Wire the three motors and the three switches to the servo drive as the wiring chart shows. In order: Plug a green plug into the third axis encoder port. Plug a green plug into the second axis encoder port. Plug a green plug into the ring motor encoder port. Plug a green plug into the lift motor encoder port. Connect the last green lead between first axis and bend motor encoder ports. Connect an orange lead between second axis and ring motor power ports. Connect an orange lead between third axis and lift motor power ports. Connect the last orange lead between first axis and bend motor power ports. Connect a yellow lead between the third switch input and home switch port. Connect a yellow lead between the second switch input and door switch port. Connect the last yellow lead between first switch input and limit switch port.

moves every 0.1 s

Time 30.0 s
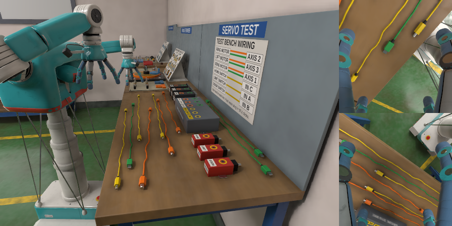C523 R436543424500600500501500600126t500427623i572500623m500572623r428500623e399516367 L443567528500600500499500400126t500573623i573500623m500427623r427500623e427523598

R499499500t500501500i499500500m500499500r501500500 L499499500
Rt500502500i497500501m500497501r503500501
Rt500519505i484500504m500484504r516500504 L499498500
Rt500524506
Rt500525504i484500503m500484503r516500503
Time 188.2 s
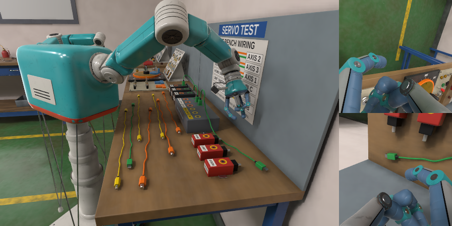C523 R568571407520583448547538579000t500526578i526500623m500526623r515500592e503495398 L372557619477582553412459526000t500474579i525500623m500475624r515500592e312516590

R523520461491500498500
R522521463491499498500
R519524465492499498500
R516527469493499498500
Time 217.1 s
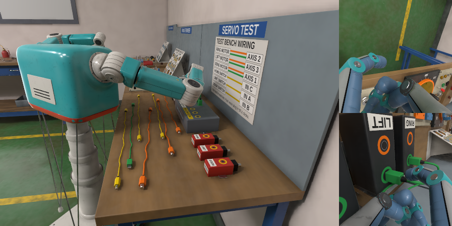C523 R529580561485556582567445550000t500526579i526500623m500526624r515500593e522560448 L372557619477582553412459526000t500474579i525500623m500475624r515500592e312516590

R496491484
R495492486
R494493488
R495494492
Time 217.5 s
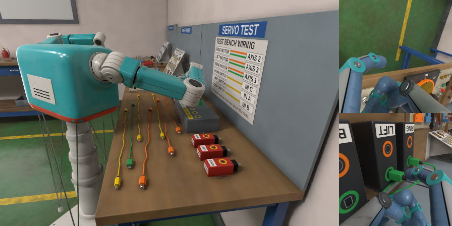C523 R527578556485556582567445550000t500526579i526500623m500526624r515500593e523558442 L372557619477582553412459526000t500474578i525500623m500475624r515500592e312516590

R497496495
R499497497
hold
hold
hold
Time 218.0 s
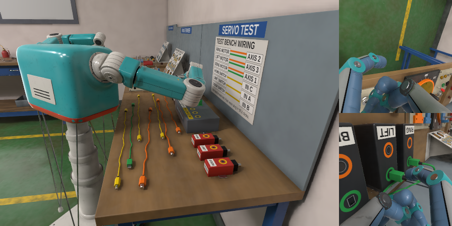C523 R527577555485556582567445550000t500526579i526500623m500526624r515500593e523558441 L372557619477582553412459526000t500474579i525500623m500475624r515500592e312516590

R499493499e499498500 L499493499e500501501
R499485498e497495500 L499485499e500498501
R499477499501500499500e496491502 L499478499e501493501
R499473499e496488503 L499474499e501489501
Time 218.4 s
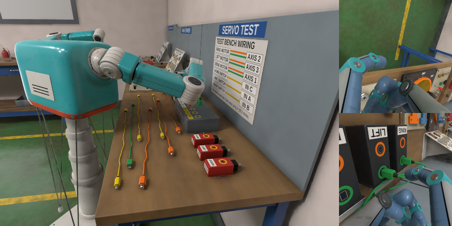C523 R526570555485555582566444550000t500526579i526500623m500526624r515500593e522556441 L372550618477582553412459526000t500474578i525500623m500475624r515500592e312515590

R500473499500500500500e497486503 L500473500e502487500
R500480499e497486502 L500479500e501488500
R500481500e497486502 L499481499e501488500
R500479500e496487503 L499479499e501488500
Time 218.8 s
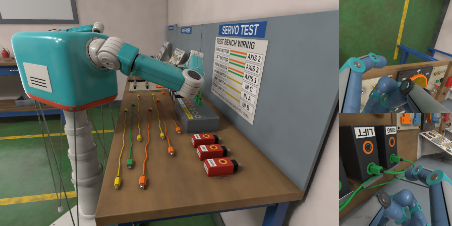C523 R527562555485556582567445550000t500526579i526500623m500526624r515500592e521549442 L372542619477582553412459526000t500474579i525500623m500475624r515500592e313509590

R499481499e496488502 L500482499e501489500
R499488499e495491501 L500487499e501493500
hold
hold
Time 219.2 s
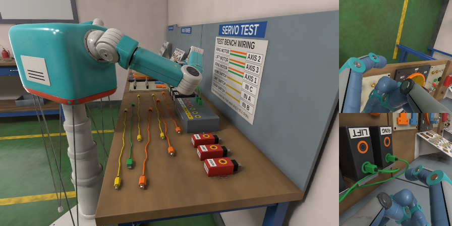C523 R526558555485556582567445550000t500526579i526500623m500526624r515500593e519546443 L372537619477582553412459526000t500474579i525500623m500475624r515500592e313506591

hold
hold
hold
R497496496499499499500 L499499497500499500500
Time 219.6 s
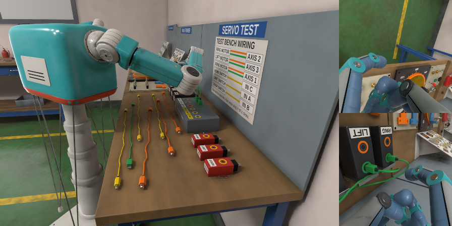C523 R526558555485556582566445550000t500526579i526500623m500526624r515500592e519546443 L372537618477582553412459526000t500474579i525500623m500475624r515500592e313506591

R494496493497498497500 L498501495500498500500
R490496488494497495500 L496505490501497500500e499496499
R485494483492495493500 L495508485501495501500e499491499
R481493478490494492500 L494510482501494501500e500492500
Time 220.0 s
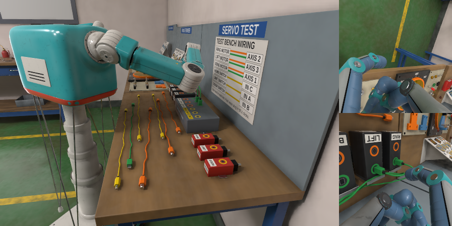C523 R521557549485565575558445560000t500526579i526500623m500526624r515500593e521543440 L371541614473581552412458520000t500474579i525500623m500475624r515500592e313504590

R478493475488493491500e505483491 L494511480501493501500e501494500
R478492475488492490500 L493512480501492500500e501493500
R478495475488493490500 L492514480500492501500e503495500
R480494477489493490500 L493511480500493501500e504493500
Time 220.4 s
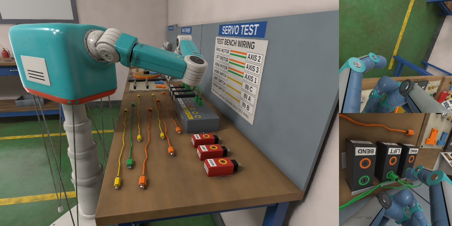C523 R512555537489579561543449574000t500526579i526500623m500526624r515500593e524535436 L368547605466580549410457509000t500474578i525500623m500475624r515500592e314502590

R481498479488492490500 L494512478501493501500e506495501
R485500482488492490500 L494512478501493501500e507496501
R488504484488493490500 L494512479500493501500e508497501
R490506485487493490500 L494512480500492501500e508499502
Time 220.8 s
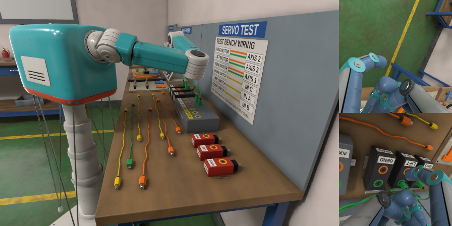C523 R506557529497590544526458587000t500526579i526500623m500526624r515500592e525530438 L365553596460579546411455499000t500474579i525500623m500475624r515500592e317500591

R491505486488493490500 L494511480501492500500e510499501
R491506486488492490500 L494512479501493501500
R492506486488492490500 L494512479501493501500e512500501
R491505486488493490500 L494512480501493501500e512495501
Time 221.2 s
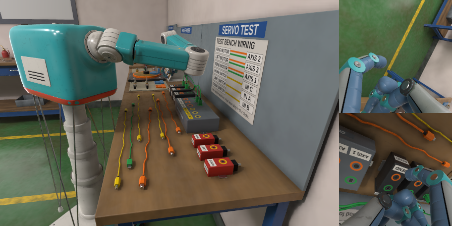C523 R503560523507596528510472595000t500526579i526500623m500526624r515500593e526527442 L362559587454578543412454488000t500474579i525500623m500475624r515500592e322500592

R491506486488493490500 L493512480500492501500e512496501
R491505486488493489500 L493512480500492500500e511497501
R491506486488493490500e500491514 L493513480501493500500e514497501
R490507486488493490500e501487515 L493513480501493501500e516498500
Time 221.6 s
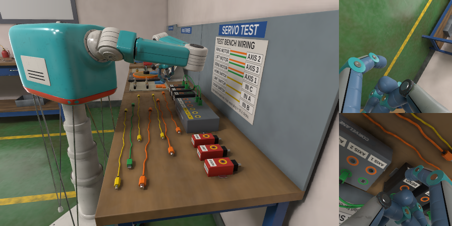C523 R499564516521597511496489599000t500526579i526500623m500526624r515500592e526524448 L359565578449577539414454478000t500474579i525500623m500475624r515500592e327499592

R491506486488493490500e500487516 L494512480501492501500e516498500
R492508487488493490500e499489518 L494512480500492501500e517499500
R493510489488493490500e498491519 L494511481500493501500e517498499
R494512490488493490500e496494521 L493511481501493501500e518499498
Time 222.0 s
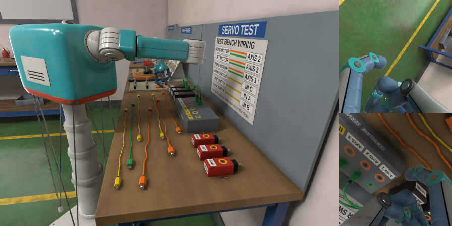C523 R497568511536593497485509598000t500526578i526500623m500526624r515500593e525519456 L357571569443575533418452467000t500474579i525500623m500475624r515500592e335498592

R494514492488492490500e495495523 L493512480501493500500e518499498
R495515493488492490500e494496524 L493512479500493500500e518501498
R495515493489493490500e493497524 L493512479501492501500
R495515493489493490500e491498526 L493513479501492501500
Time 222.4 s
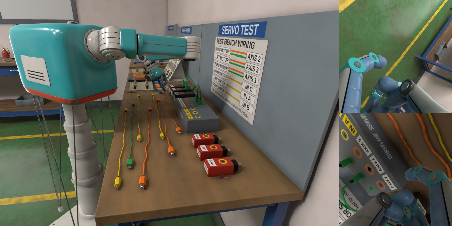C523 R495576507551585486477529593000t500526579i526500623m500526624r515500593e522517467 L354577560439574528423452457000t500474578i525500623m500475624r515500592e343500591

R496514493488493490500e490499526 L493513480500493501500
R496513493489494491500e489498525 L493510481500494501500
R496512493491495492500e489497523 L494508483501494500500
R497509495494496494500 L496506488501496500500
